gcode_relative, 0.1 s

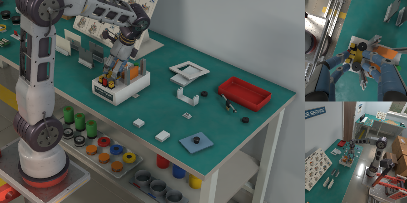R 690 18 122, -11 35 -93, 95 32 1, 30, tips 18 -23 147, 18 23 146, -18 24 146, -18 -23 146. Base. Camera -389 -1053 1100, 62 51 -59, 64 -76 2

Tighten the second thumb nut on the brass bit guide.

G91 G1 X-1.3 Y-0.6 Z-0.3 A0.0 B0.2 C4.0 S30.7
